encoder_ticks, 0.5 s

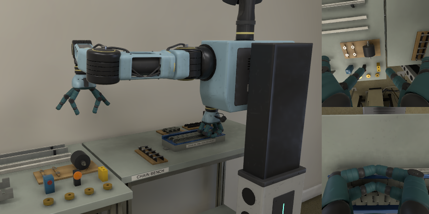R joints 59 40 -92 124 58 -86 -4, 311 -92 28, 0 0 -100, 0 100 0, 0, tips 19 -5 108, 19 5 108, -19 5 108, -19 -5 108. L joints 89 96 -82 108 -88 96 -83, 370 474 222, 0 0 -100, -11 -99 0, 112, tips 19 92 115, 19 -92 115, -19 -32 131, -19 31 132. Torso joints 766. Base. Camera -739 828 483, 83 -51 -22, -52 -85 1
2717,2508,1005,3464,2706,1072,1997,0,19,-5,108,19,5,108,-19,5,108,-19,-5,108,3058,3138,1113,3281,1048,3145,1100,112,19,92,115,19,-92,115,-19,-32,131,-19,31,132,766,0,0,2048

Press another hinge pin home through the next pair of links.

2720,2502,1011,3441,2716,1076,1981,0,19,4,101,19,-8,96,-19,-7,97,-19,8,96,3058,3134,1112,3277,1048,3145,1100,112,19,92,115,19,-91,115,-19,-32,131,-19,31,131,766,0,0,2048
